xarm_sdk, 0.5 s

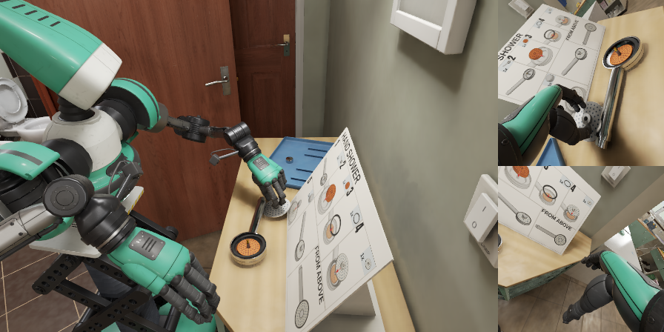R 376 -329 192, 0 0 -100, 99 -14 0, 96, tips 15 -12 123, 21 106 124, 4 106 125, -13 107 122, -28 104 102. L 492 97 41, 26 -1 -96, -62 76 -18, 36, tips 15 -22 124, 24 -72 125, 6 -73 125, -10 -41 66, -21 -39 60. Base. Camera 558 -614 611, -15 83 -53, 99 13 -8
right.set_servo_cartesian([375.9, -329.3, 191.6, 179.7, 0.1, 82.2])
right.set_gripper_position(850)
right.move_thumb(15.0, -12.0, 123.1)
right.move_index(21.1, 105.7, 124.2)
right.move_middle(4.0, 106.2, 125.3)
right.move_ring(-12.5, 106.7, 121.6)
right.move_little(-28.2, 104.4, 102.2)
left.set_servo_cartesian([492.4, 97.3, 40.8, -169.6, 11.2, -138.9])
left.set_gripper_position(318)
left.move_thumb(14.8, -21.5, 124.5)
left.move_index(23.8, -72.2, 125.5)
left.move_middle(6.1, -72.6, 125.0)
left.move_ring(-10.0, -40.5, 66.0)
left.move_little(-21.0, -39.4, 59.8)
base.move(0.0, 0.0, 0.0)

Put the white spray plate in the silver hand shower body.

right.move_thumb(14.9, -11.9, 123.1)
left.set_servo_cartesian([495.4, 97.5, 27.9, -170.0, 11.4, -139.0])
left.set_gripper_position(320)
left.move_thumb(15.0, -21.8, 124.5)
left.move_index(23.7, -72.3, 125.5)
left.move_middle(6.1, -72.7, 125.0)
left.move_ring(-10.1, -40.5, 66.0)
left.move_little(-20.7, -39.4, 59.9)
base.move(0.0, 0.1, 0.0)
